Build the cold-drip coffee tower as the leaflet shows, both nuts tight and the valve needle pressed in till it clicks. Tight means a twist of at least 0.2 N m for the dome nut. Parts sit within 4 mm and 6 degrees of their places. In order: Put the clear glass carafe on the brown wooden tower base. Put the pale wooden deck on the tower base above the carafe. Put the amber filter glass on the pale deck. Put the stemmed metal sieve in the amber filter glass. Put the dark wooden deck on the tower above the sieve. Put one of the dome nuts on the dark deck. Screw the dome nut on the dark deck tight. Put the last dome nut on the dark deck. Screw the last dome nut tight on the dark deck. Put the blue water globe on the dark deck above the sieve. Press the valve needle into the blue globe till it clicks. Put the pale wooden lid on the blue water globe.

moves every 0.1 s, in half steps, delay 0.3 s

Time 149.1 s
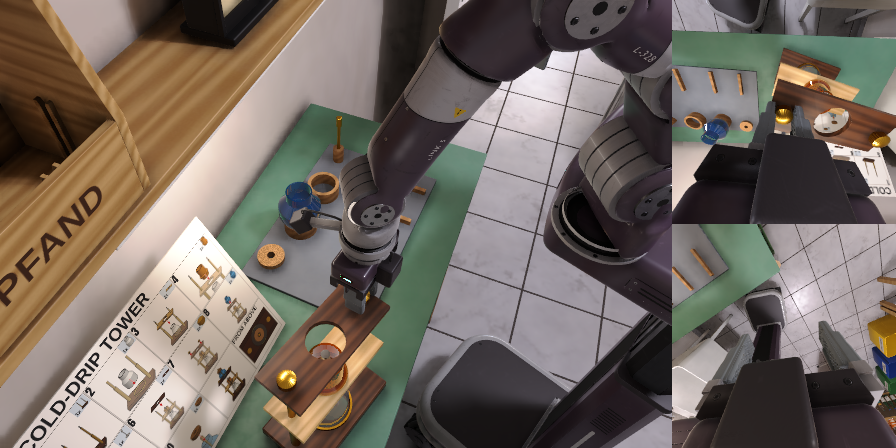C552 R611657486500600500568500574094e633540457 L510666348500600500439500421025e547549354

L503500500500606500500
L503500500500606500500
L503500500500606500500
L503500500500608500500
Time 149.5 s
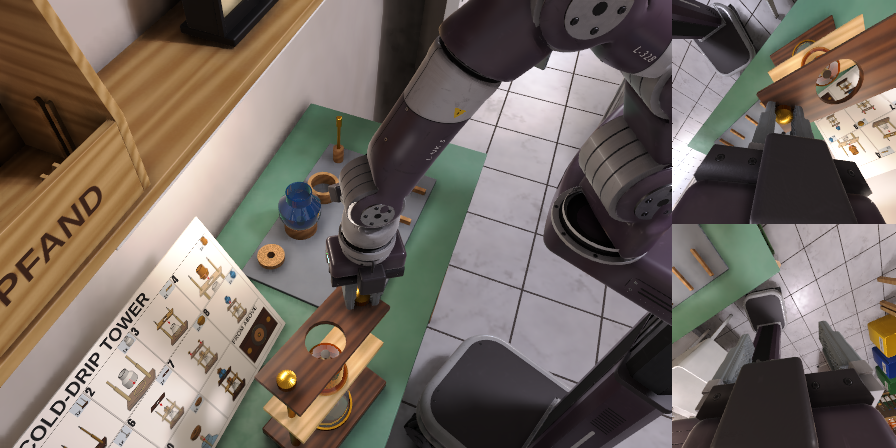C552 R611657486500600500568500574094e633540457 L510666348500600500400500491025e547549354

L503502500500608500500
L503502500500606500500
L503502500500606500500
L503502500500606500500
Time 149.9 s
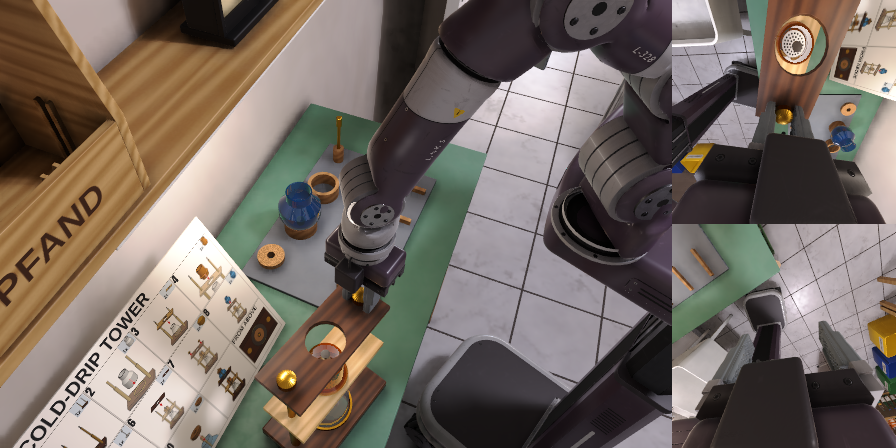C552 R611657486500600500568500574094e633540457 L510666348500600500419500559025e547549354

L503502500500608500500
L503502500500608500500
L504502499500606500500
L504502499500606500500
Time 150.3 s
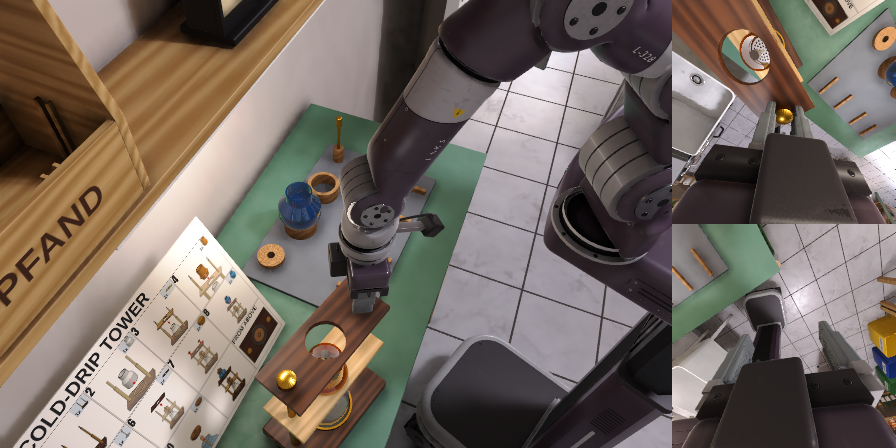C552 R611657486500600500568500574094e633540457 L510666348500600500499500600025e546549354

L504502499500608500500
L503502498500606500500
L503502498500606500500
L503502498500608500500
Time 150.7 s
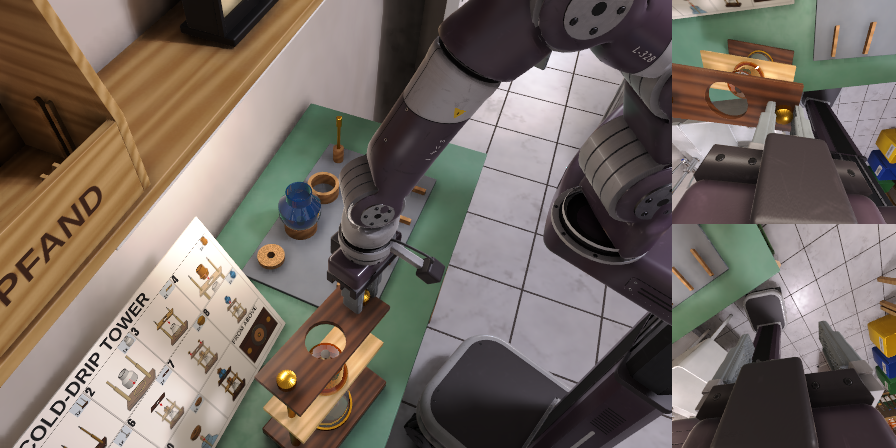C552 R611657486500600500568500574094e633540457 L510666348500600500565500576025e547549354

L503502498500608500500
L502502499500606500500
L502502499500606500500
L502502499500608500500
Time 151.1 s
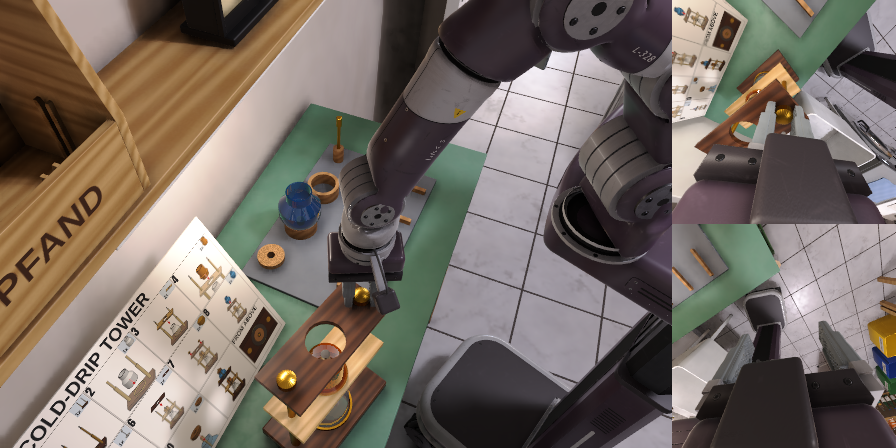C552 R611657486500600500568500574094e633540457 L510666348500600500600500493025e546550354

L502502499500600500500
L502502499500560500500
L502502499500520500500
hold
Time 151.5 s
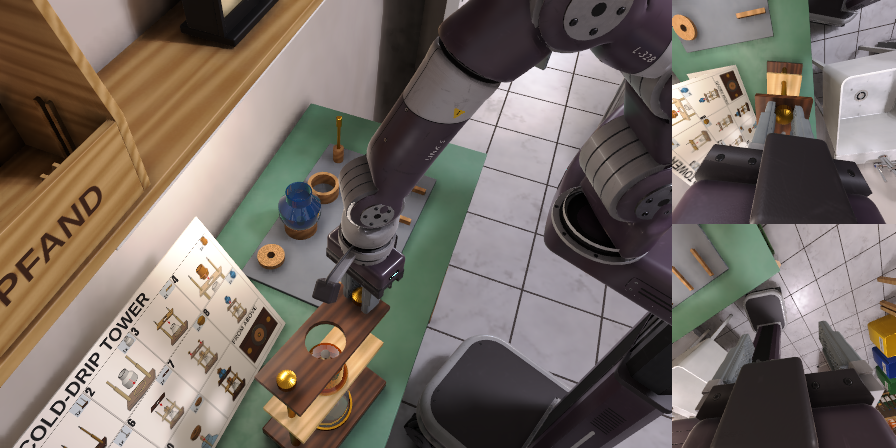C552 R611657486500600500568500574094e633540457 L510666348500600500571500429025e546550354

hold
L502498499500500500500
hold
hold
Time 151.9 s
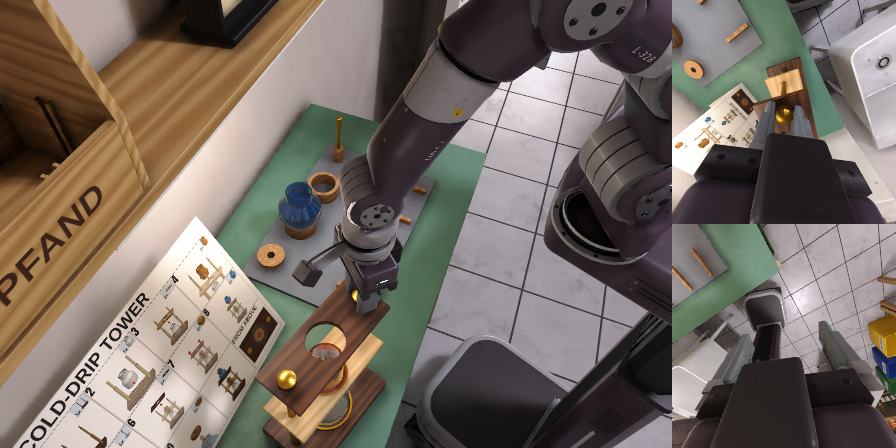C552 R611657486500600500568500574094e633540457 L510666348500600500539500408025e546550354

hold
L500500500500456500515
L500502500500416500510
L502500499500404500500
L503498500500404500500
